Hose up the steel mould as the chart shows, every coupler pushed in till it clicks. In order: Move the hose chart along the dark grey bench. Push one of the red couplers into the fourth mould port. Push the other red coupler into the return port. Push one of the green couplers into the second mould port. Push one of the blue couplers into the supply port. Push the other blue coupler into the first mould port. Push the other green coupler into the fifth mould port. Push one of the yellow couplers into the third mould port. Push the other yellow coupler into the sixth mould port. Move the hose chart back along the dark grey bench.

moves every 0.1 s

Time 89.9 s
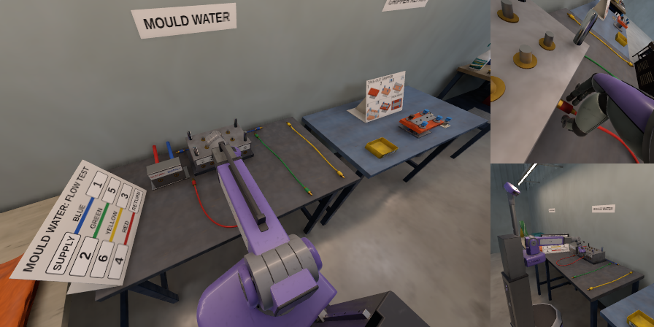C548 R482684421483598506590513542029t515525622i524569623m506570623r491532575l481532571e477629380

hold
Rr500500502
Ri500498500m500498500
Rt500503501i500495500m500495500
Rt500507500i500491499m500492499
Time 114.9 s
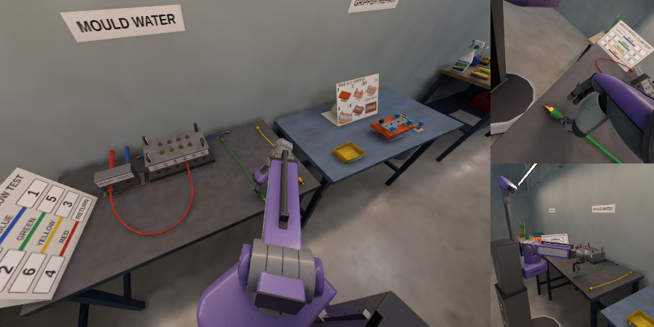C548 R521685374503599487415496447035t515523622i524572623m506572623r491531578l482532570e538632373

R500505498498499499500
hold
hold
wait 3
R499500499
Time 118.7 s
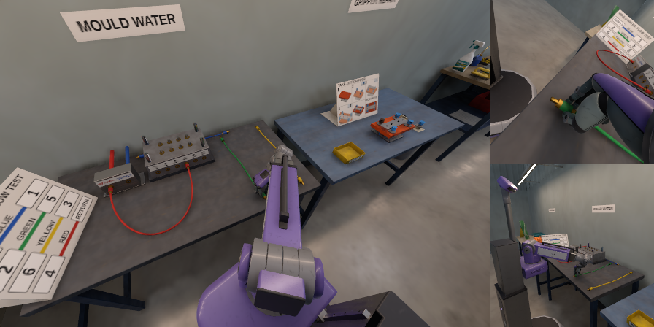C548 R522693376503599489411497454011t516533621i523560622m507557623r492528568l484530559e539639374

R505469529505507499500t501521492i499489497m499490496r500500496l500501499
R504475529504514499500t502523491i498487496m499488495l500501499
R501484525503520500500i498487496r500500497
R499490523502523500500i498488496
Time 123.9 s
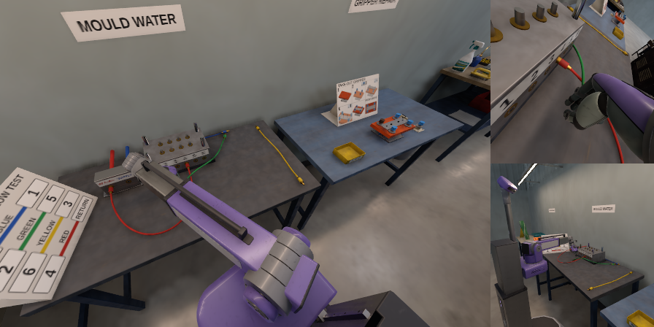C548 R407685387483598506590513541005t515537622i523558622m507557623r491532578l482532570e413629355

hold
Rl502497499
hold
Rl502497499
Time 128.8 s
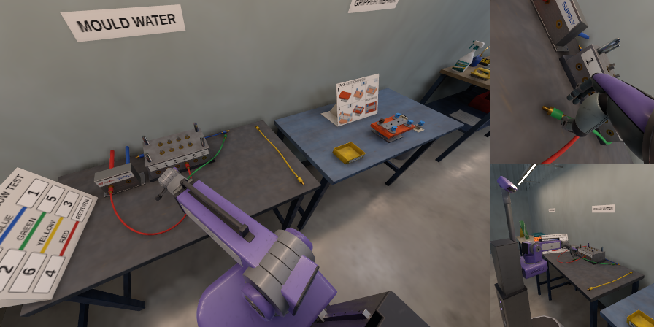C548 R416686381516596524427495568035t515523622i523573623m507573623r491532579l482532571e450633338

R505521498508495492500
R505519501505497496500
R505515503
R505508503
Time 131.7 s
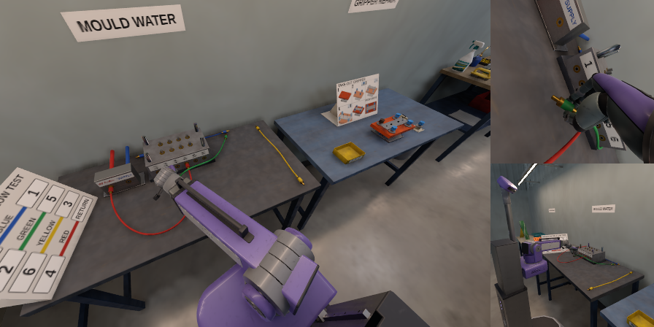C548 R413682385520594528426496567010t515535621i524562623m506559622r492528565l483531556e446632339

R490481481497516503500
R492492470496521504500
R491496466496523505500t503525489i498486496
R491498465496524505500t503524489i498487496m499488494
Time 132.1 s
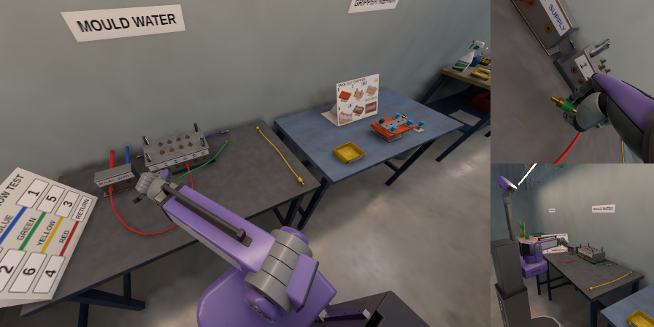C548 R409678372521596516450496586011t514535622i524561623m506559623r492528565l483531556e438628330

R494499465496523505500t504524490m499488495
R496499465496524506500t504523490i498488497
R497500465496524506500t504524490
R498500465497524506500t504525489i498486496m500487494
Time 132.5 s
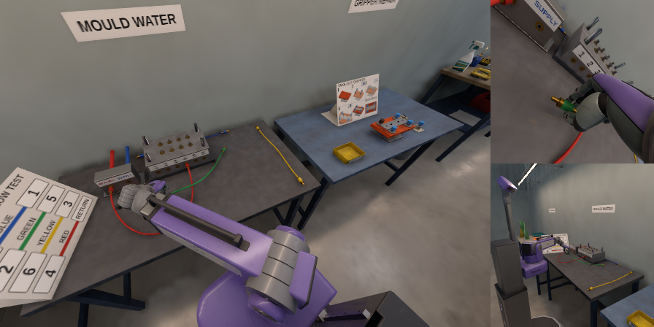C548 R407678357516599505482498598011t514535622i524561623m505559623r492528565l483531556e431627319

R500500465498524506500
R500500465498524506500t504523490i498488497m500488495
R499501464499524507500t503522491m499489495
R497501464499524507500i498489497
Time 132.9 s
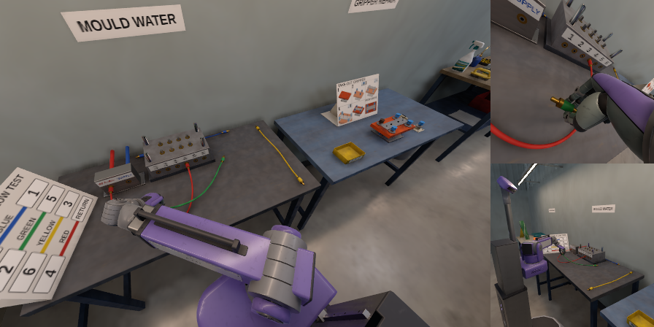C548 R406679342506600500517499599011t514534622i524561623m506559623r492528565l483531556e426626308

R496501467500523506500t503521492
R494501468500524506500t504520492i498490497m500490495
R493501469501524506500t504520493i498491498m500490496
R493501473501524506500t504519493m500491496
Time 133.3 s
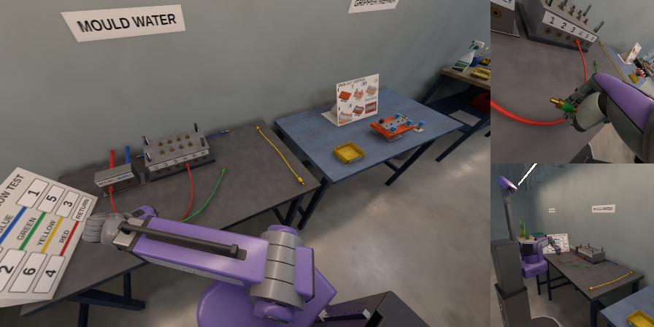C548 R403679328497600501549501587011t513534622i524560622m507559623r492528565l483531556e420627298

R494501479501525506500i498492498
R496500493501525506500t503518493
R500499513501524506500t503518494
R505499534500522505500i499493498
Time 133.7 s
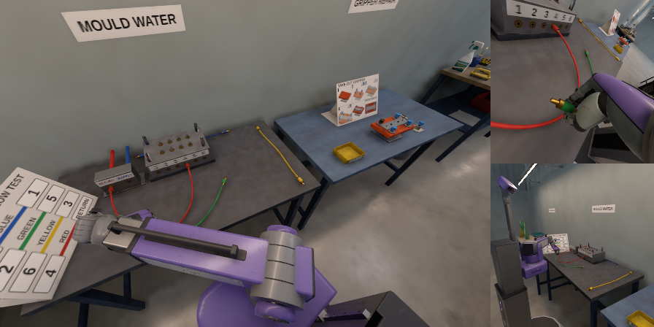C548 R402679329489599506576505565011t513534622i524560622m507559623r492528565l483531556e414627298

R510499553500517504500
R512499564499513503500
R512499568499509503500t504517494m499492497
R512498566499508503500
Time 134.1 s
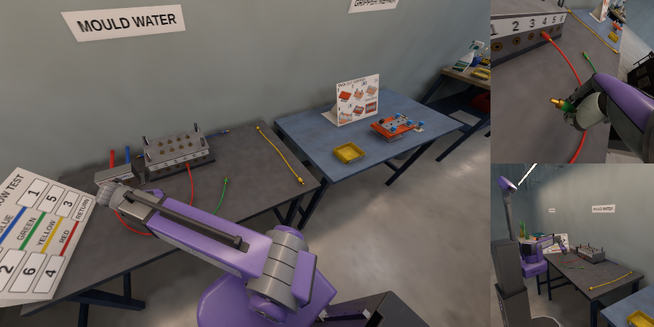C548 R406679355486599506586510551011t513533623i524560622m507559623r492528565l483531556e414626321

R513495565499507503500t503516494
R511497561500506502500
R506504558500505502500t503515495i499494499m499493497
R501512547500504501500
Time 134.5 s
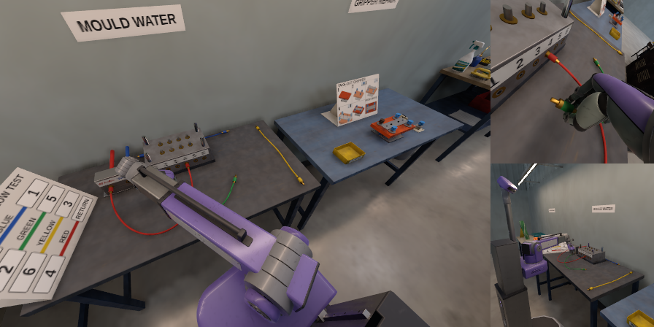C548 R408680379483598505590513542011t513533623i524560622m506559623r492528565l483531556e415625345

R498516533
R497513517
R499506506501500501500
R501500501
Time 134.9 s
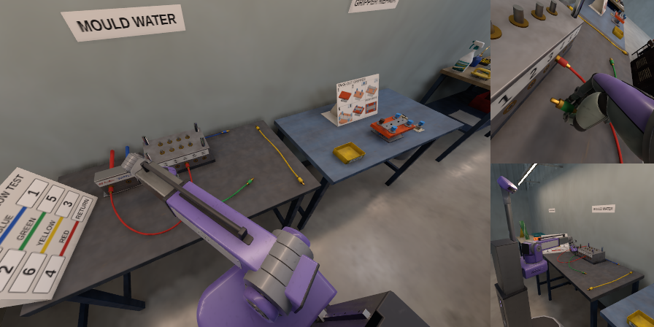C548 R407685386483598506590514541011t513533623i524560622m506559623r492528565l483531556e413629354

hold
R501499500
Rl501500506
hold
hold
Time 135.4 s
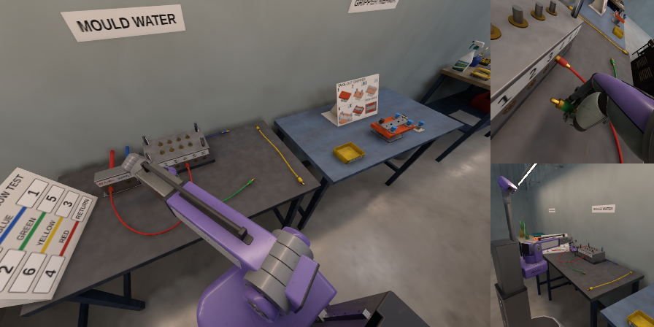C548 R407685386482598506590514541011t513533623i524560622m506559623r492528566l483530559e413629354

Rl501500505
hold
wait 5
R499500506498503499500
R497500513496507498500
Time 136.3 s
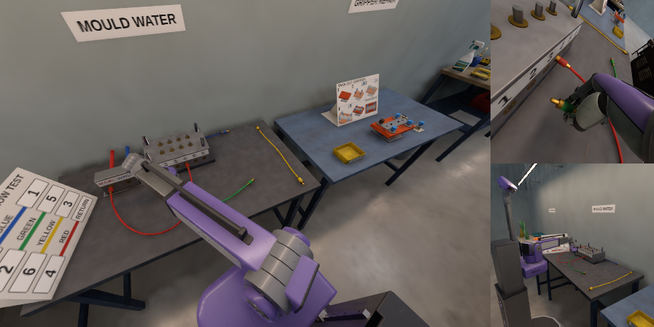C548 R407685387483598505591513540011t513533623i524560622m506559623r492528566l483530561e412629355

R496501519495509498500
R495501520496508498500
R495500518497505499500
R495499515
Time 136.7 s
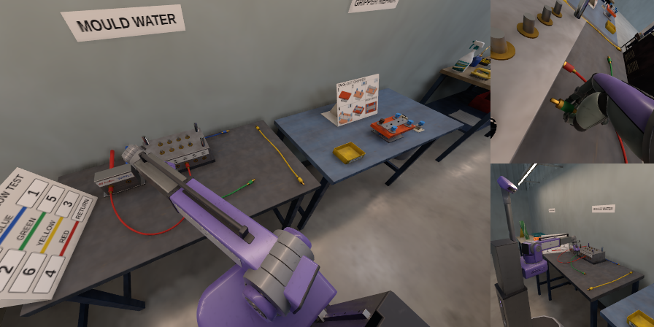C548 R404686394486599501595513529011t513533623i524560622m506559623r492528566l483530561e406630367

R496499512
R497499509
R499498505
R501498502
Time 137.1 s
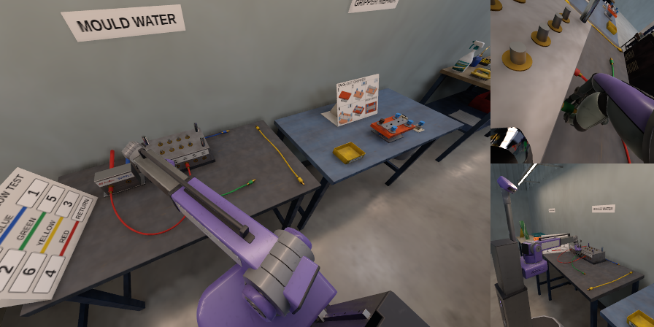C548 R403686398486599501595513529011t512533623i524560622m506559623r492528566l483530561e404630371

hold
hold
Rm499488494l501500504
hold
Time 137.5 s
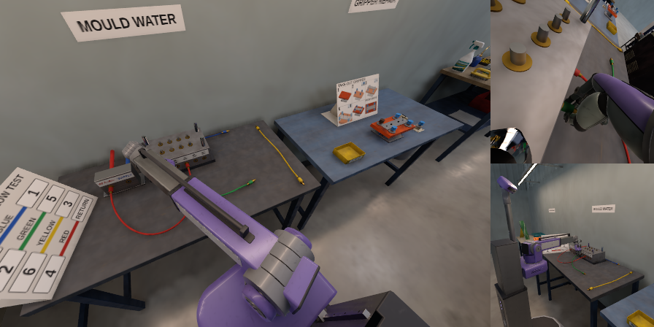C548 R403685398486599501595513529011t512533623i524560622m505559623r492528566l482529562e404630371

hold
Rm500489495l501500504
hold
Rl502500503
Rl502500503
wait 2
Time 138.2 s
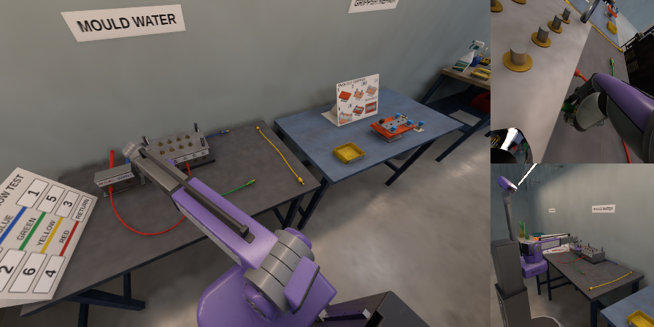C548 R403685398486599501595513529011t512533623i524559622m504558623r492529563l482529568e404630371

R499498503500498500500
R497497505500496500500
R496496508501495500500
R495497510501496500500
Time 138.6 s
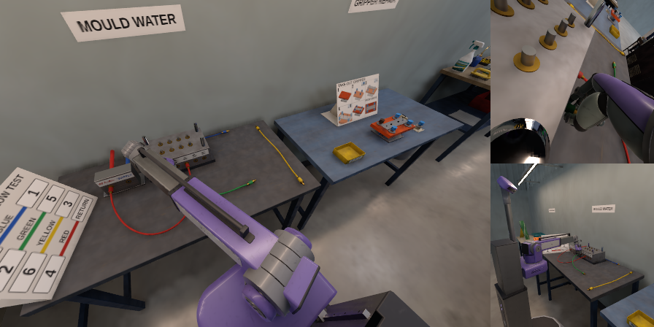C548 R401685400487599500593512534011t511533623i524560622m504557622r492529563l482529569e403629371

R494497512
R494497514l501500503
R495497512
R496497510
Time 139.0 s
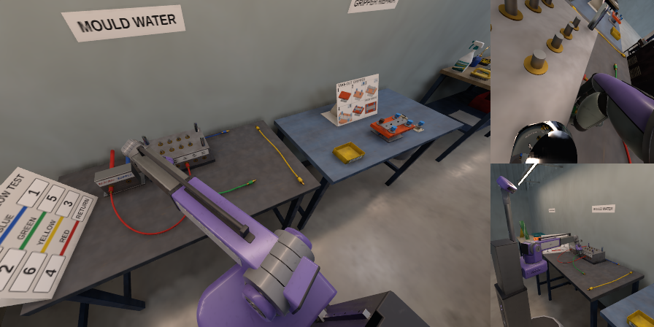C548 R400685402487599500593512534011t512534622i524561623m503559623r492529563l482528571e401630374

hold
hold
R501497501
R504497495
R504497495
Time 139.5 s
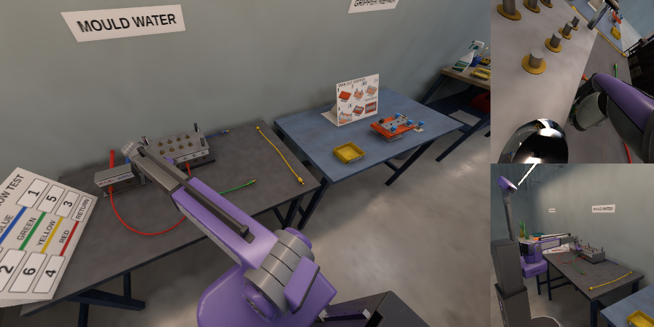C548 R401685401486599500593513535011t514533623i525561623m503558623r492529563l482528572e403630372

Rm501490495
Rt501516494
hold
Rt500502499i499500500m502502500r499501511l500504499
R502497499t500498499i499503501m503507500
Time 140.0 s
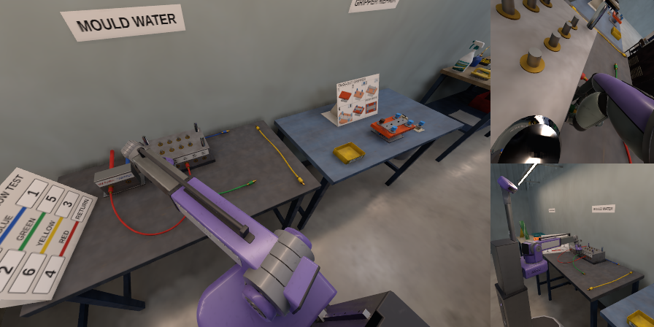C548 R401685400486599501593512535012t515533623i525561623m504558623r492529565l482529572e403629371

R501497500t500494498i499508500m503512499
Rt500490498i499511500m503515499r500501504l501501500
R501500501t500490500i500511500m501510500r500501503l501501499
Rt500494500i500505499m499504500r500501503
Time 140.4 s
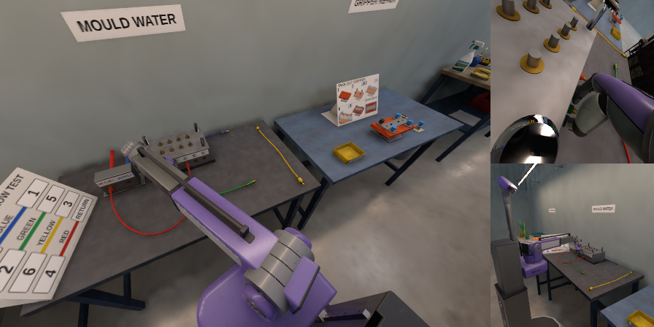C548 R401685400486599501593512535034t515524621i523572624m508574622r492530573l481532572e403629371

R502497499t500498501m499499501r500501503
R505487494i500499499r500501503
R508475490500499500500r499501503
R513465496500497499500
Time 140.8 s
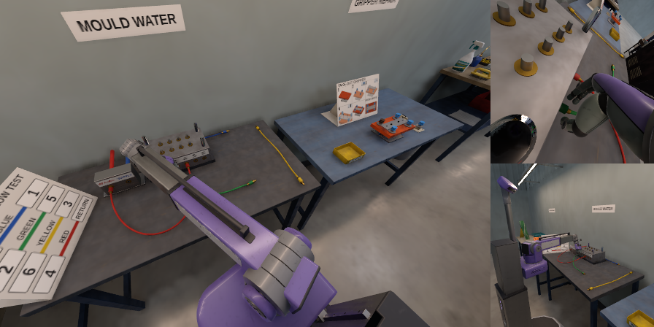C548 R402680398487599501593512535036t515522622i523573623m507573623r492531577l481533571e404625369

R518458506500493498500
R523454520500488497500l501500500
R526454532500484496500
R530456540501482495500
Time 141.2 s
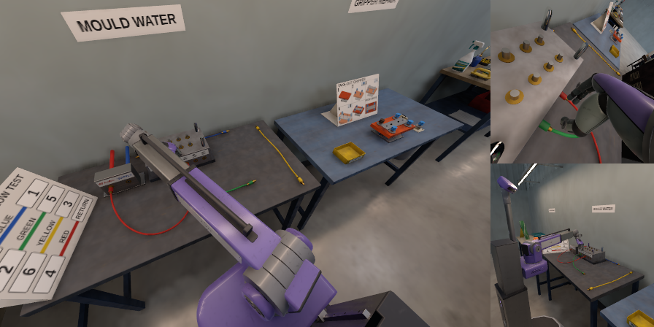C548 R411661406491600499586509550036t515522622i523573623m507573623r491531578l481532571e412610373

R533462542502481495500
R537468544502479495500
R539473546503477495500
R541480548504477495500
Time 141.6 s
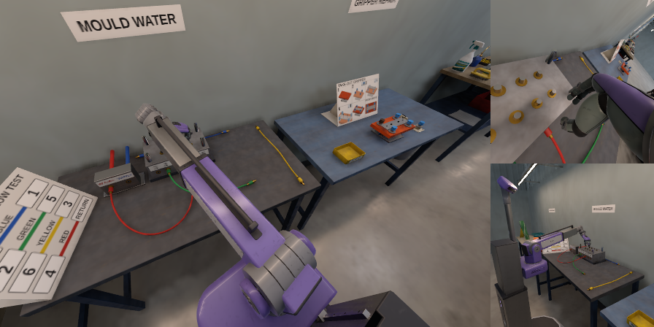C548 R423649422497600498571503570036t515522622i523573623m507573623r491531578l481532571e426600384

R542487549504477495500
R541492548504477495500
R539495547505476496500
R539498546506476496500
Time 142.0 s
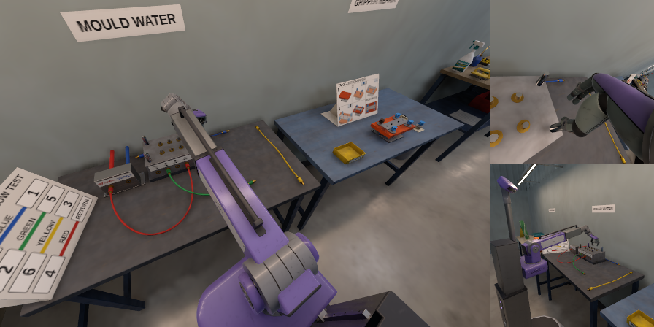C548 R441644445505600504540495592036t515522622i523573623m507573623r491531578l481532571e445598395

R540501545506477497500
R542506547507477497500
R541511547507477498500
R541520546507477498500
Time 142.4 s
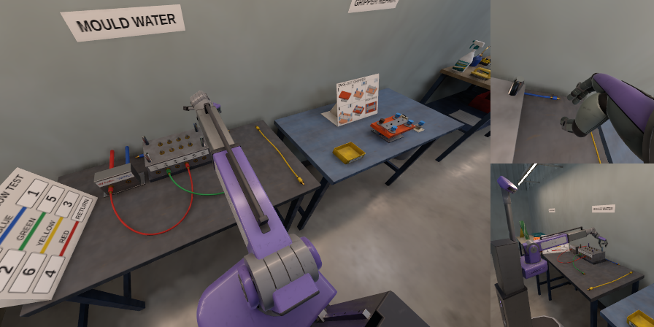C548 R457646465506599513507486599036t515522622i523573623m507573623r491531578l481532571e465602408

R540527544506478499500
R537536539506480500500
R534542536506481500500
R532546534506482500500
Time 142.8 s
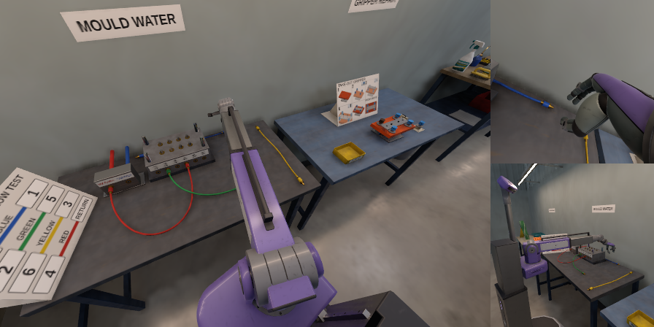C548 R472660483503597522477479595036t515522622i523573623m507573623r491531578l481532571e486616421

R528546533505484501500
R516545534504488501500
R504543534503493501500
R495533528
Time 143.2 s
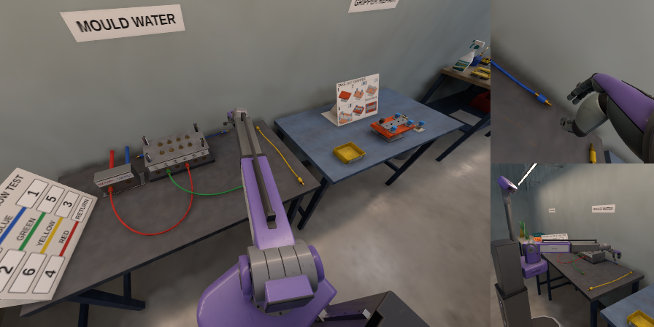C548 R478678498498596527460474588036t515522622i523573623m507573623r491531578l481532571e497634436

R493521519501499501500
R495510509
R498503503500500500500
hold
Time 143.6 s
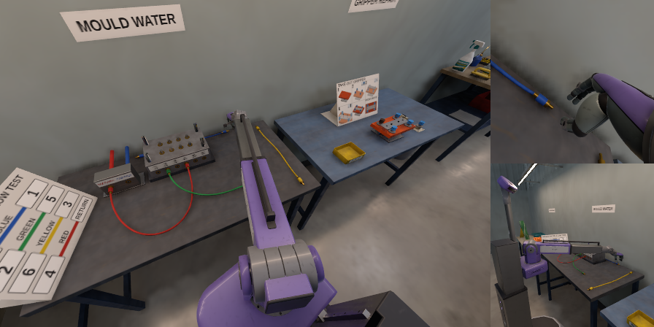C548 R476684503497596528460474588036t515522622i523573623m507573623r491531578l481532571e496639441

R500499499
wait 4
R500499498
hold
hold
hold
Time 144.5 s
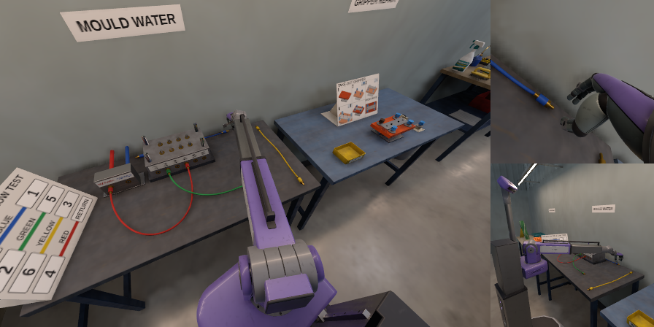C548 R476684503498596528460474588036t515522622i523573623m507573623r491531578l481532571e496639441

R491505498499499502500t500503500i500497500m500498500
R481511498498499503500t501506499i500498500m499496499r500500499
R475514499497499504500t500502500i500499500m500498500r501500500
R476514500497499504500t500502500m500498500
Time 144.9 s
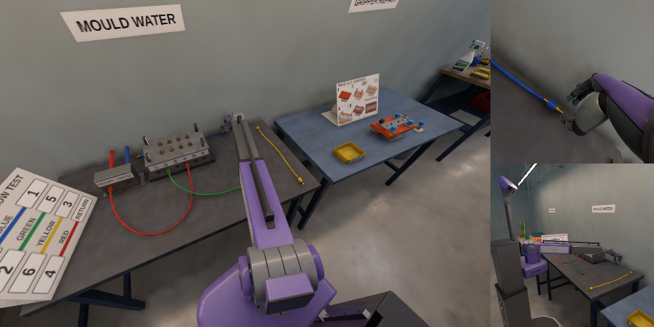C548 R470688502494597525460475588029t515526622i523571623m506570623r491532578l481532571e492643442

R481516499497499504500t500499500i500499500m500501500
R489517499497499503500
R497513498496499501500m500501500r499500500
R501507497496500500500
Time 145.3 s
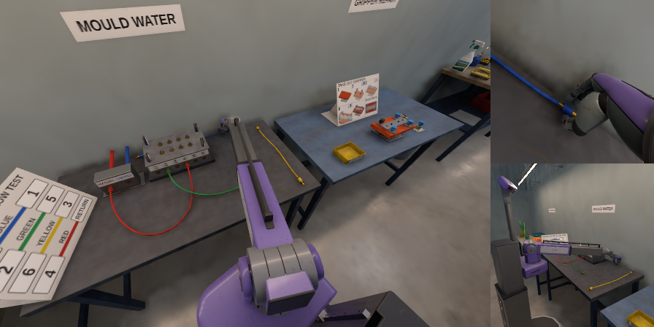C548 R464696502490598520459478589030t515525622i523570623m506570623r492532578l482532571e488648444

R503503496496500499500
R503501495495500498500
R503501496495500497500t500497501
R502501496496500498500
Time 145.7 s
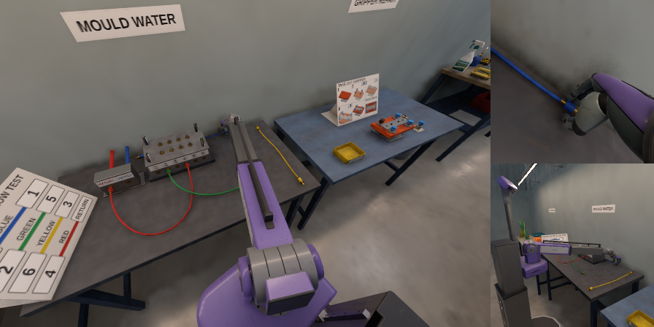C548 R465697501493599513459485590028t515528621i523570623m506571623r491532578l481532571e488647446

R502501497t499496502
R501501498499500499500t499495502
Rt499494502
R501501499t499492502
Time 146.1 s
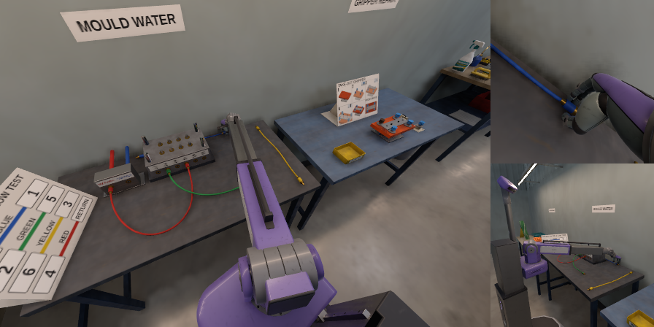C548 R465697500494599511459487590026t516529621i523570623m506571623r491532578l481532571e488646446

Rt499497501i500499500m500498500
Rt499502501i500495500m500494500
R501502499t499506501i500492500m500491500
Rt499508500i500490499m500489500
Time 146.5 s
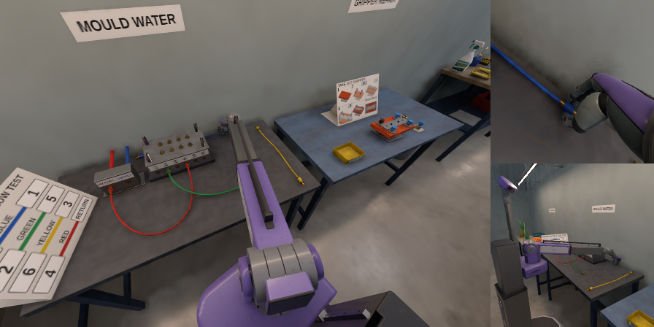C548 R465697500494599511459488590018t516531622i524565623m506564623r491532578l481532571e488646446

Rt499505500i500495500m500494500
Rt500502499i500499500m500499499
Rt501513495i499495499m499494497r500499497l501500498
Rt502524489i498488497m499488494r500499496l502499496
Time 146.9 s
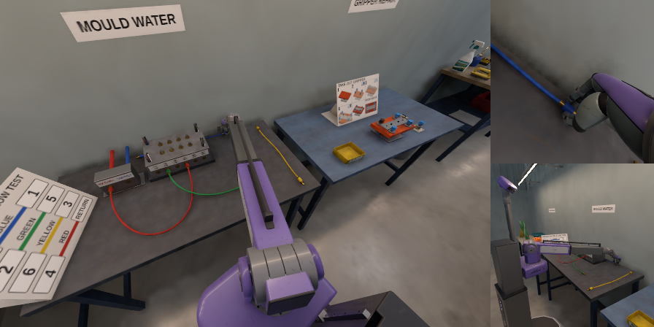C548 R465697500494599511459488590014t516533622i524563623m506562623r491531577l482532570e488646446

Rt503531484i497484495m499484492r500499496
Rt503529486r500499496l502499496
Ri498483495m499484492r500499496l502499496
Rr500499496
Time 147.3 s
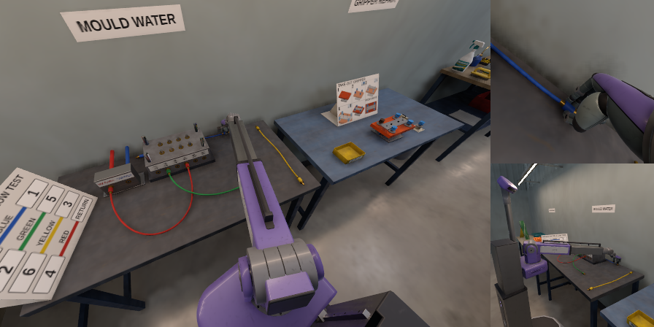C548 R465697500494599511459488590013t516534621i524563623m507561623r491530573l483531564e488646446

Rr500499496l501499496
Rr500499496l501499496
hold
Ri497484495r500499496l500500498
hold
Rt503528487r500500496l500501499
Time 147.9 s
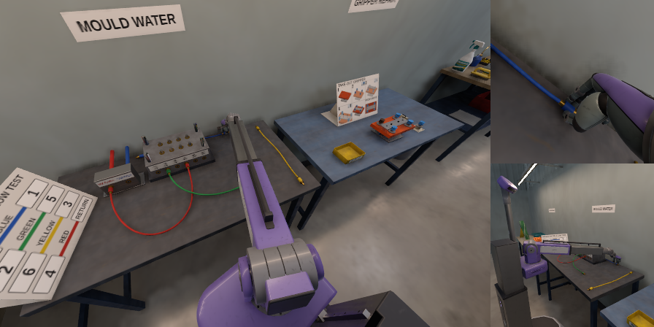C548 R465697500494599511459487590013t516534621i524562623m507561623r492528568l483530558e488646446

hold
R501499499t503528486m498483492r500500496l501501499
R506489499503500499500
R513477499506500497500
R518468499507501496500
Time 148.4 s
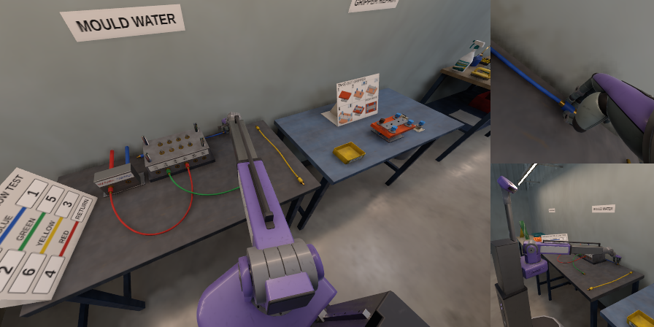C548 R468693500496599515459485590013t516534621i524562623m506561623r492528565l483531557e489643444

R521463500507502495500
R522458501507503493500
R523452501506504492500
R526448502505505492500
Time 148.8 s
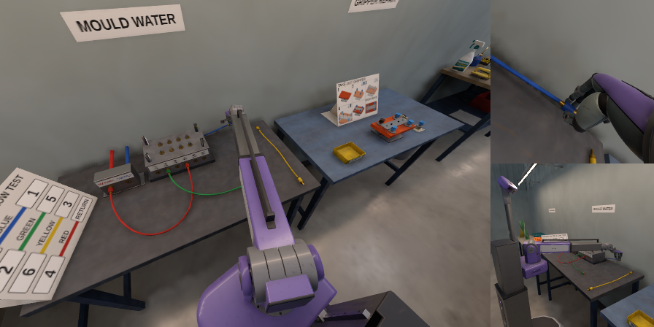C548 R477676501506597524461480590013t516534621i524562623m506561623r492528565l483531557e493630440

R531445504505506491500
R533444505505506490500
R532444504505506490500
R530443503505507490500
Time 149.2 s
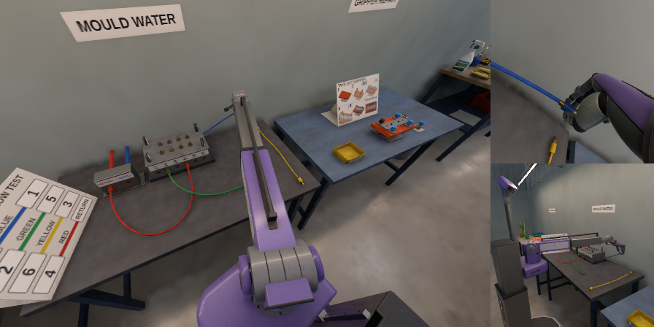C548 R491653503520593530465478591013t516534622i524562623m506561623r492528565l483531557e497612439

R530441502505507490500
R531441500505508490500
R535442498504510491500
R542448492502514491500
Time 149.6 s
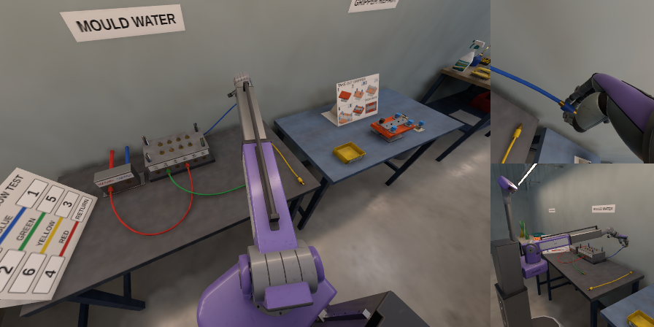C548 R505629504536587533473476593013t515534622i524562623m506561623r492528565l483531557e500593437

R547457486501518492500
R547471478500521495500
R544485471498523498500
R540497465497524501500
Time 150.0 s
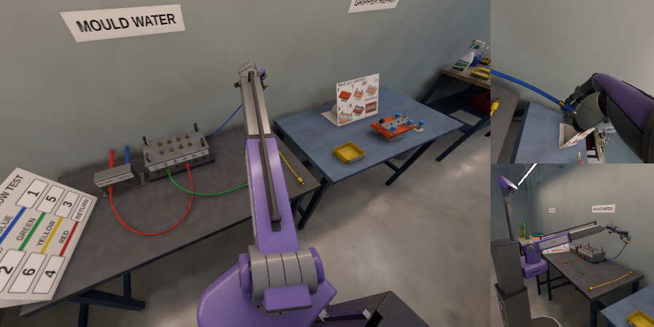C548 R524616496550584520499478597013t515534622i524562623m506561623r492528565l483531557e505583434

R536506462497524502500
R532513460498524504500
R530517460498524505500
R529518460498524505500t504528487m499484492r500501497
